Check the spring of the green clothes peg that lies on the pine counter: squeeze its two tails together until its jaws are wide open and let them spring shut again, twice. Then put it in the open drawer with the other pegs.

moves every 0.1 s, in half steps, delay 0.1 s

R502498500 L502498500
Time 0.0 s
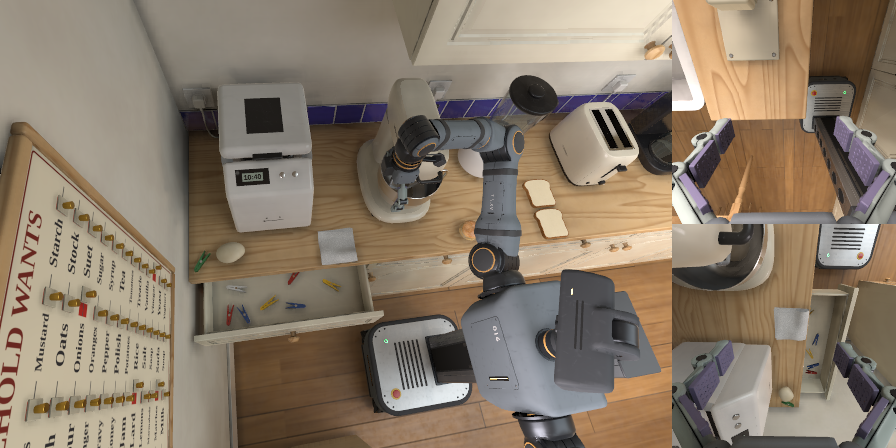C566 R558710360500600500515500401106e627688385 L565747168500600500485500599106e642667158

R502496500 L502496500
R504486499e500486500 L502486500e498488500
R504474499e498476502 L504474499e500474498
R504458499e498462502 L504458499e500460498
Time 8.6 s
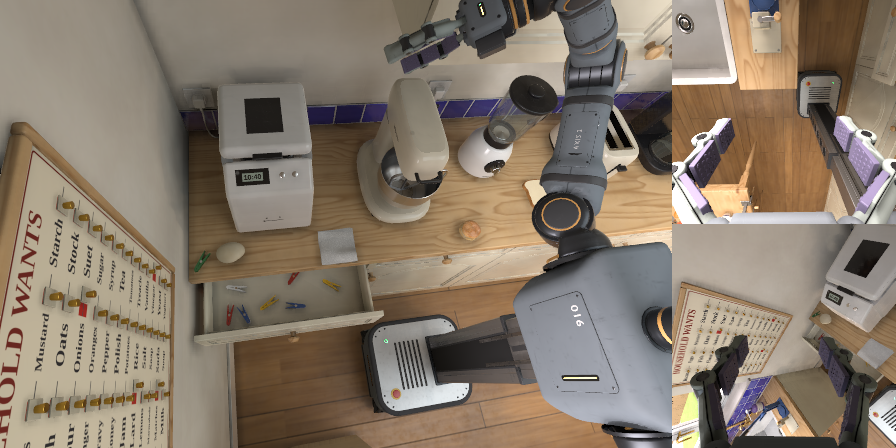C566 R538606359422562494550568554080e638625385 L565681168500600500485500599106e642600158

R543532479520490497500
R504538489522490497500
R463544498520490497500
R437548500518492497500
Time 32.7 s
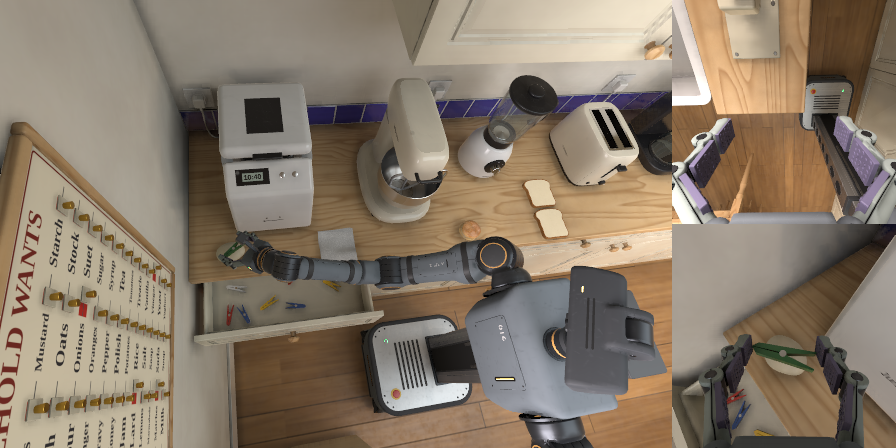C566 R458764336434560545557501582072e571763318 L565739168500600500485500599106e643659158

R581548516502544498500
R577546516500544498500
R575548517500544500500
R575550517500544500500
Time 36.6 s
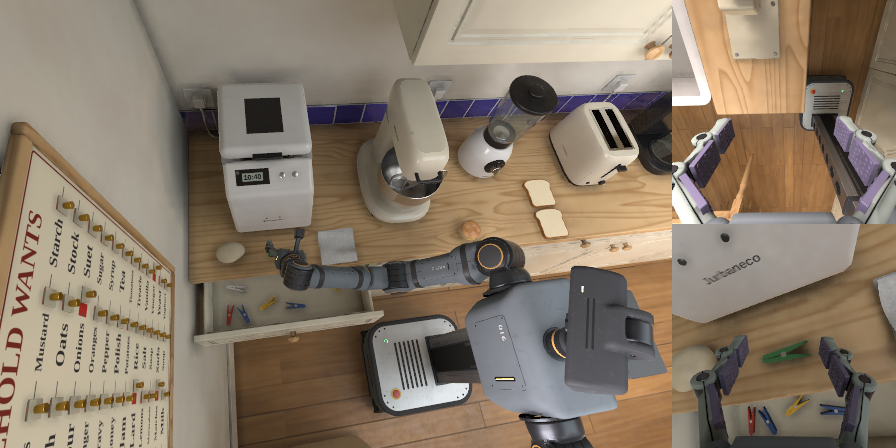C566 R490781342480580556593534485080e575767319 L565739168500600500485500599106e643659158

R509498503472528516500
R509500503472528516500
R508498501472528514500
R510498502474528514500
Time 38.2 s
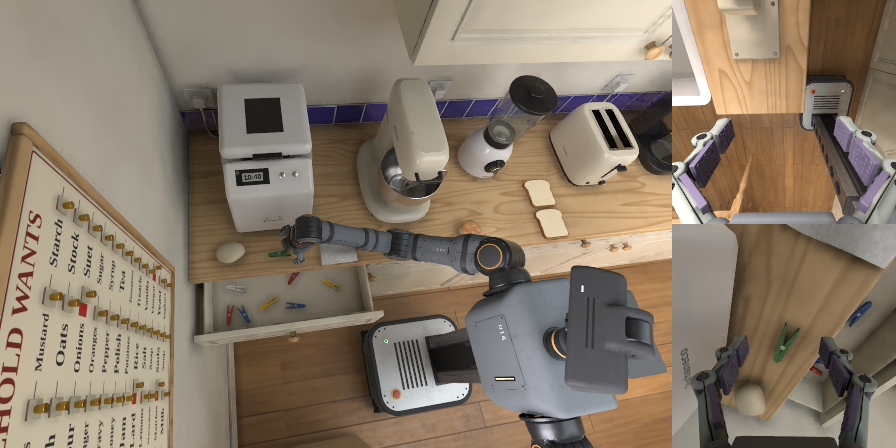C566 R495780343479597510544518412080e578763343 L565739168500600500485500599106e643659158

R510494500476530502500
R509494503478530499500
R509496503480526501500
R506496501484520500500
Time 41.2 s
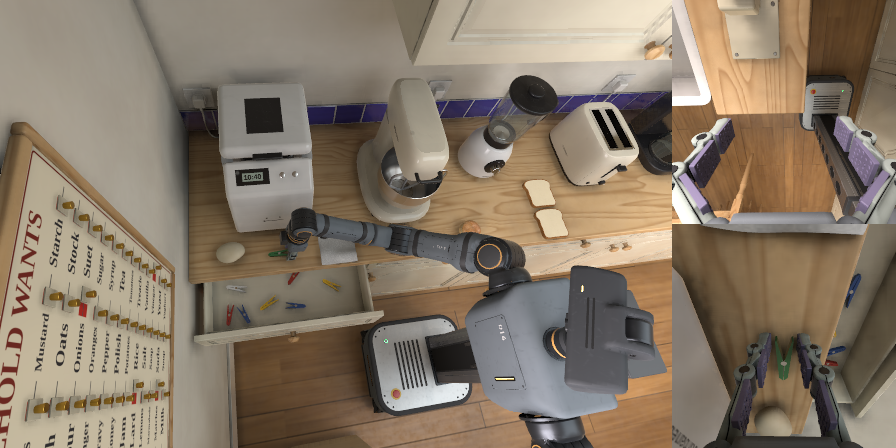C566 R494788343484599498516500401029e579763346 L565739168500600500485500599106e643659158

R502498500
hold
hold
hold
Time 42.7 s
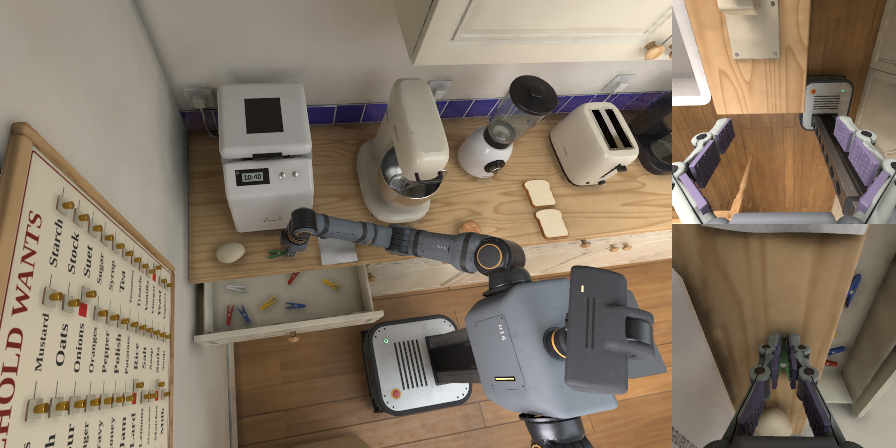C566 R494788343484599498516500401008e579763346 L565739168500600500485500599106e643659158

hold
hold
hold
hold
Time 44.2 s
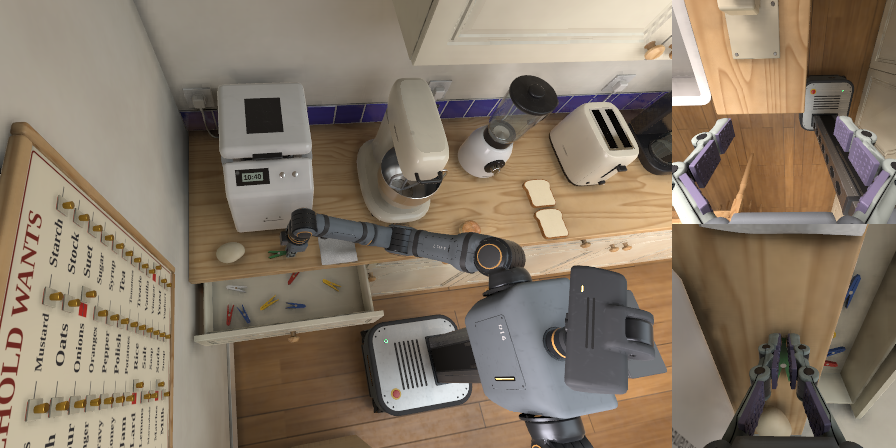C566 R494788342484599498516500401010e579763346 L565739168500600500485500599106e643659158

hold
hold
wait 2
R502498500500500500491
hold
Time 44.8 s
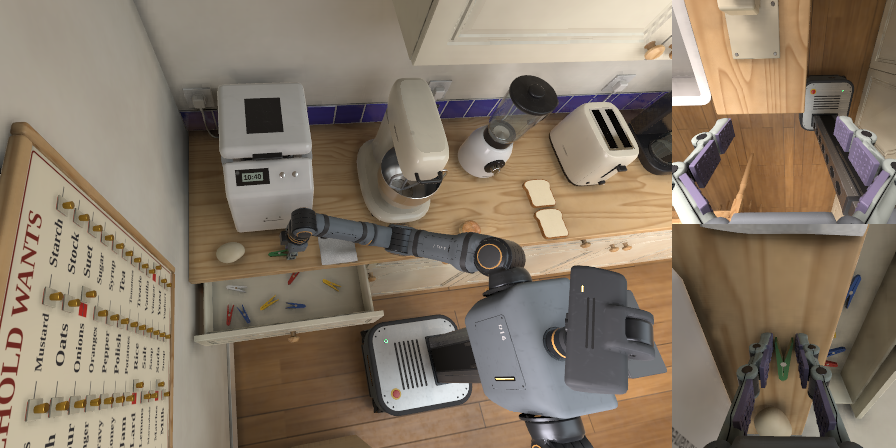C566 R494788343485599498516500401025e579763346 L565739168500600500485500599106e643659158

hold
hold
hold
hold
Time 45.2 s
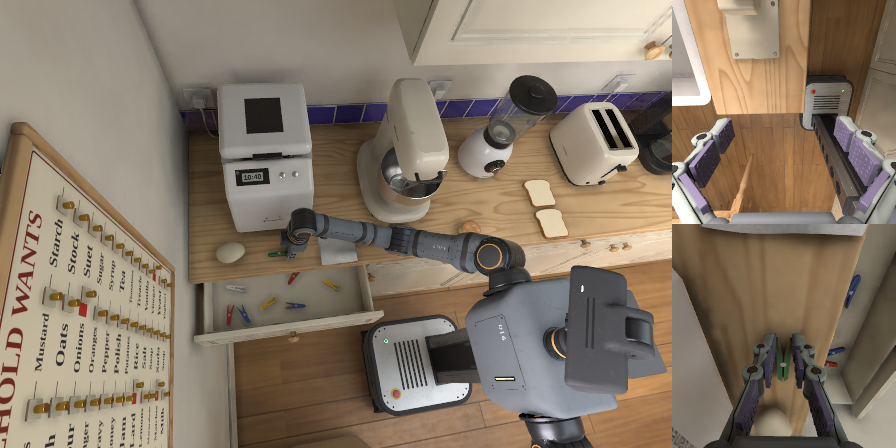C566 R494788342485599498516500401018e579763346 L565739168500600500485500599106e643659158

R502494498
R506480485500500502500
R507466465501500504500
R508466432503500506500
R508478406503500506500
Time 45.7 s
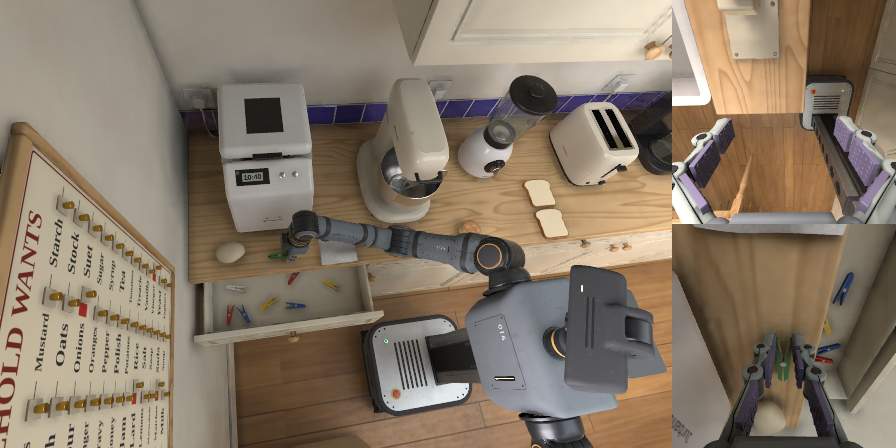C566 R495784337482598498516501401018e578764343 L565739168500600500485500599106e642659158

R516500392503502506500
R527524399503502506500
R545552424505500503500
R560572454504500499500
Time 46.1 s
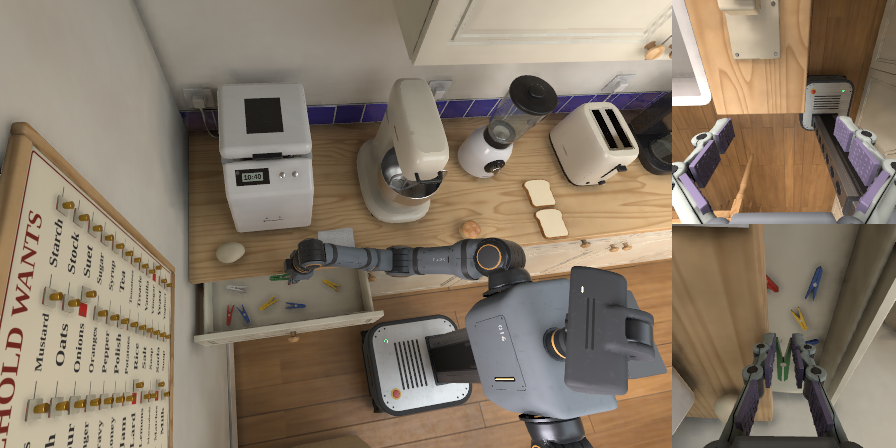C566 R499788318479598501516505401018e582772328 L564739168500600500485500599106e642659158

R569586477
R571590489501500496500
R572592493501500494500
R572590493501500494500
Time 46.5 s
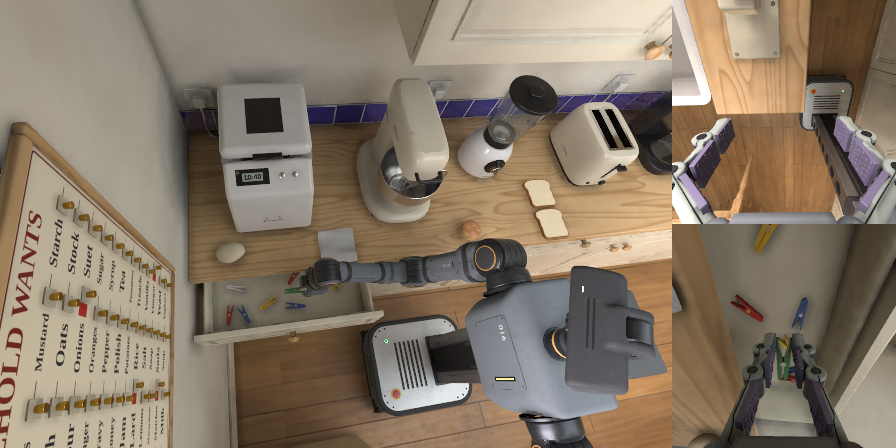C566 R512804315481598503516506401018e596781326 L565739168500600500485500599106e642659158

R572590493501502494500
R574586493499502494500
R572574493495500493500
R564560496491500491500
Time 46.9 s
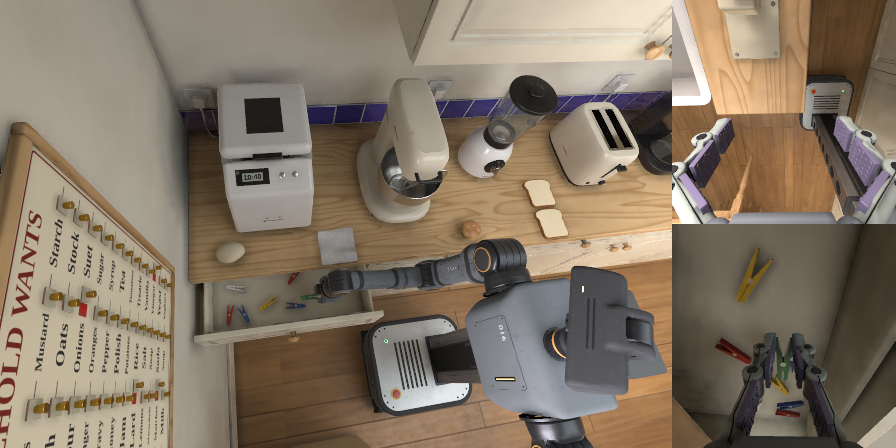C566 R524819313484599503515506401018e608785325 L565739168500600500485500599106e642659158

R542550498491500493500
R522542501493502497500
R508528501496500499500
hold
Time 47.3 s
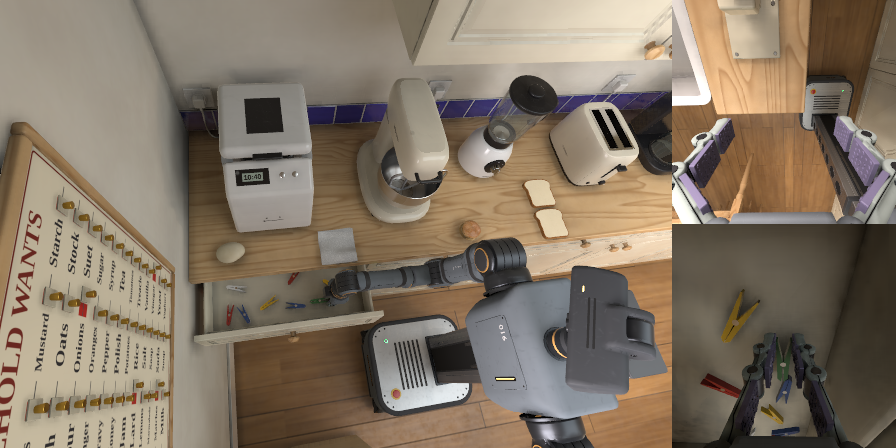C566 R531828313488599499515500401018e616786327 L565739168500600500485500599106e642659158

hold
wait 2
R502502502
R502506500
R502508500
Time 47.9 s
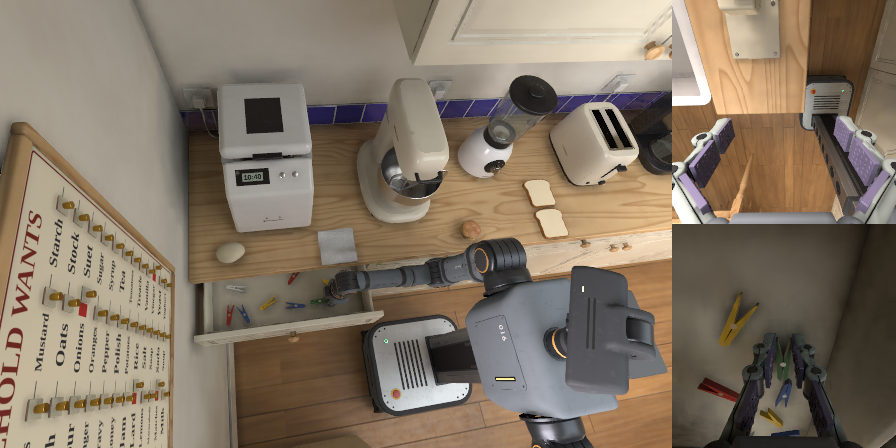C566 R531829313488599498515500401018e617786328 L565739168500600500485500599106e642659158

R502508500
R502506502
R502506502
R502506502
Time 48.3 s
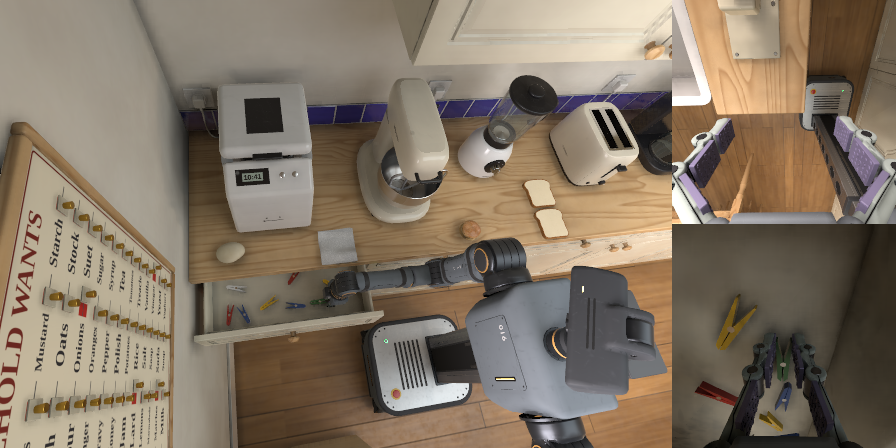C566 R531831313488599498515500401018e617786328 L565739168500600500485500599106e642659158

R500508502
R502498502
hold
hold
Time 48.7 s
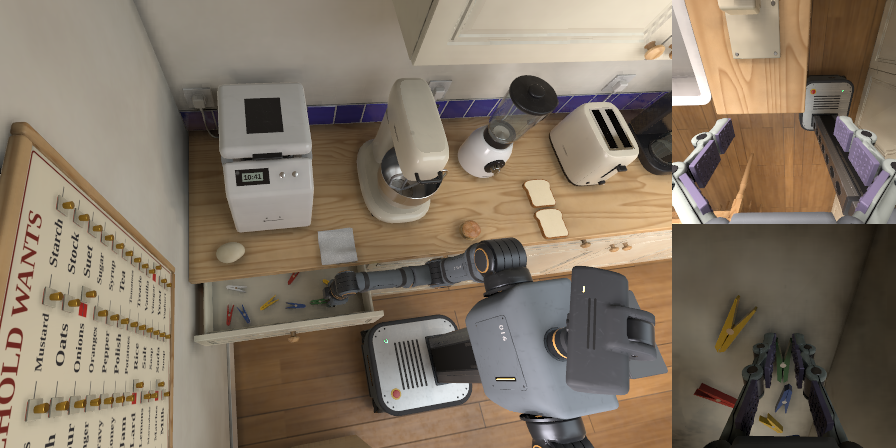C566 R531831313488599498515500401018e617786328 L565739168500600500485500599106e642659158

R500498500
hold
hold
R502498502500500500512
hold
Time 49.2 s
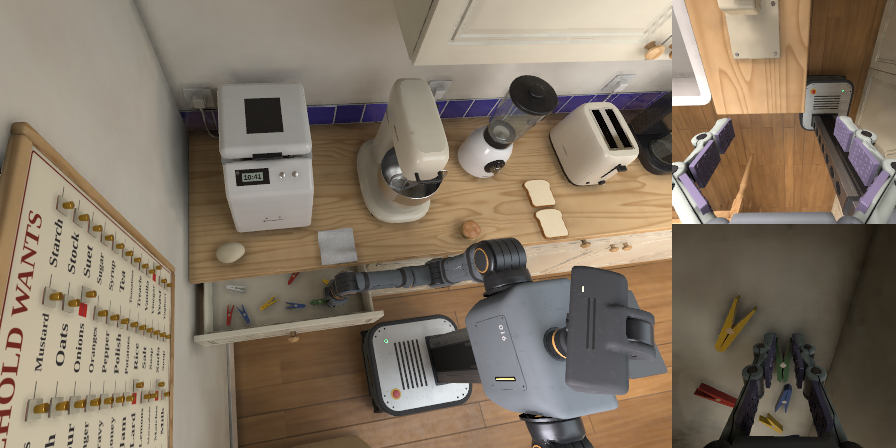C566 R531831313488599498515500401018e617786328 L565739168500600500485500599106e642659158

hold
hold
hold
hold
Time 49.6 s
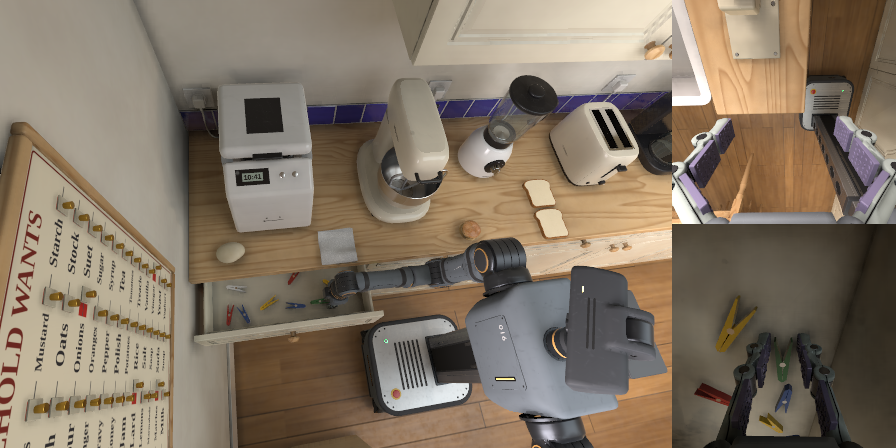C566 R531831313488599498515500401030e617786328 L565739168500600500485500599106e642659158

hold
R496484501
R492460501502500502500
R472436502507500503500
R448422502511500504500
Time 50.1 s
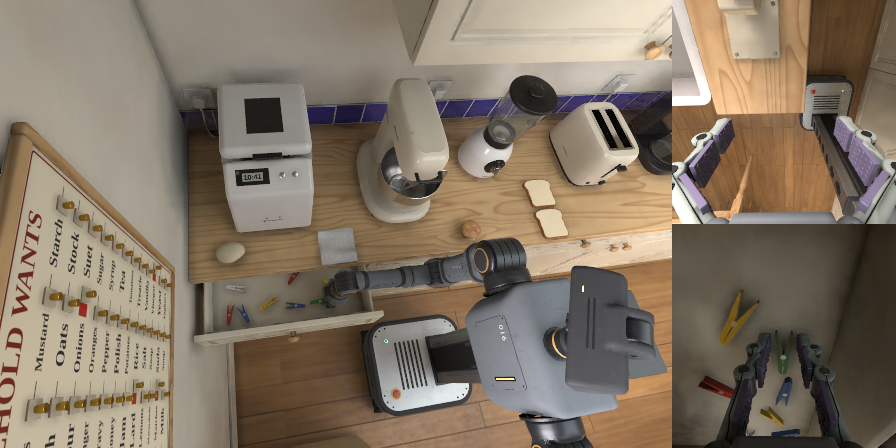C566 R529825313487599499515501401030e615786327 L565739168500600500485500599106e642659158

R429412501509500507500
R429404497503502508500
R435398496497500509500
R441396495493500509500
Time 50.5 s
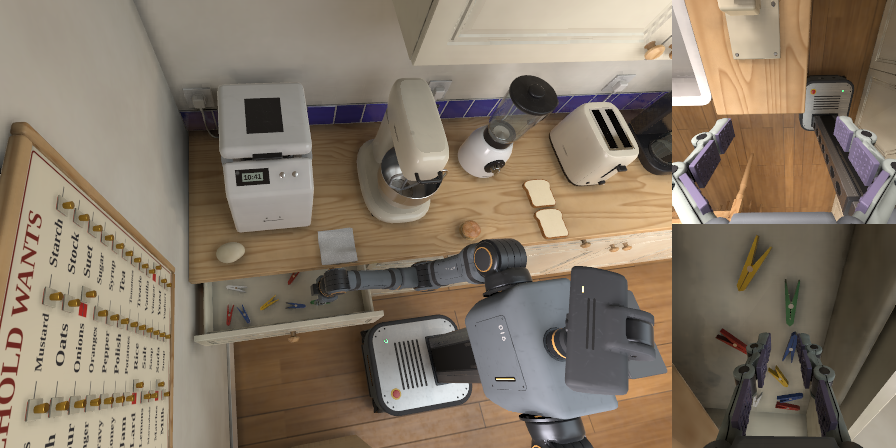C566 R518811312483599503514505401030e604784324 L564739168500600500485500599106e642659158

R444402494493500509500
R448408494493500509500
R455422495493500507500
R463438496495500505500
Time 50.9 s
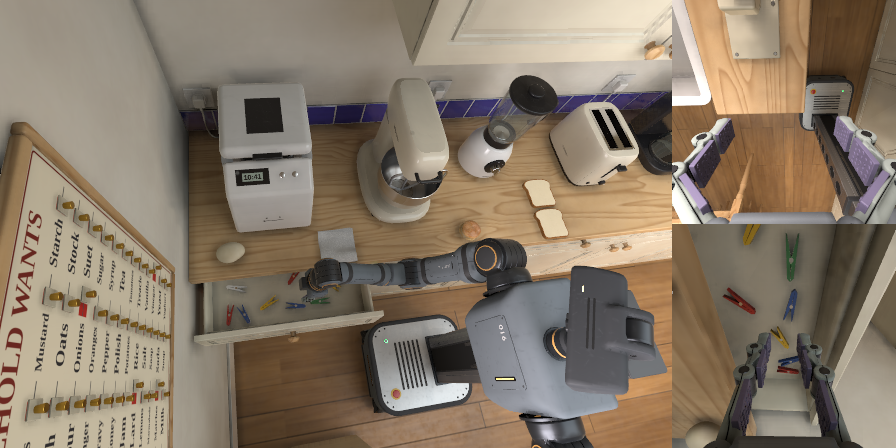C566 R506791311478597498515501401030e588776324 L565739168500600500485500599106e642659158

R477460497497500505500
R490478500
R500492502
hold
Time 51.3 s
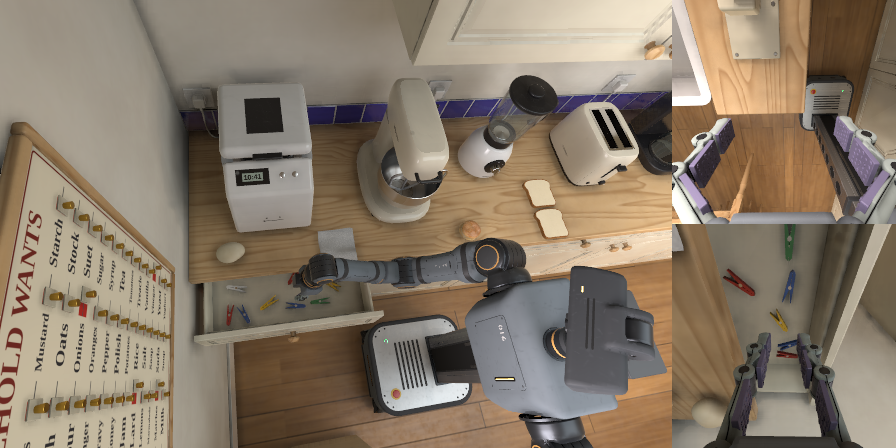C566 R503786310476597497515500401030e584774324 L565739168500600500485500599106e643659158

hold
hold
hold
hold
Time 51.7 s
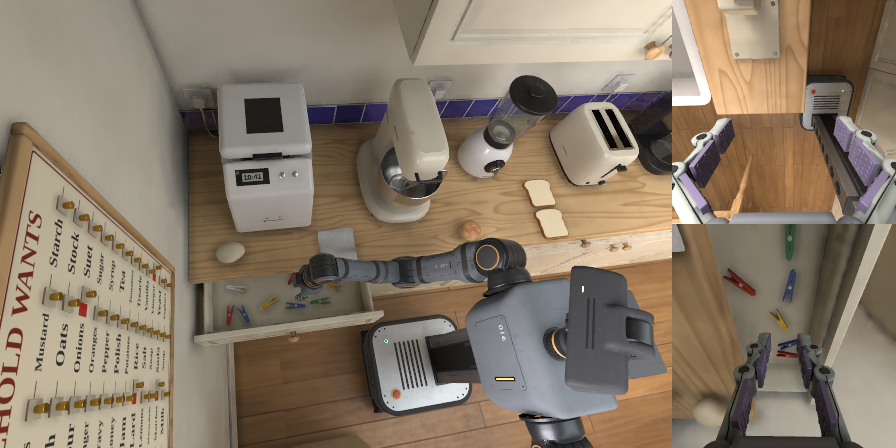C566 R503786311476597497514500401030e585774324 L565739168500600500485500599106e642659158

hold
hold
hold
hold
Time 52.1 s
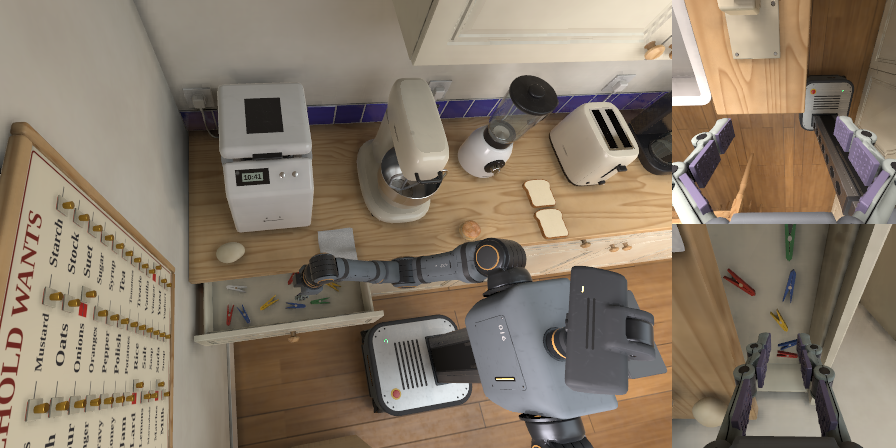C566 R503786311476597497515500401030e585774324 L565739168500600500485500599106e642659158

done
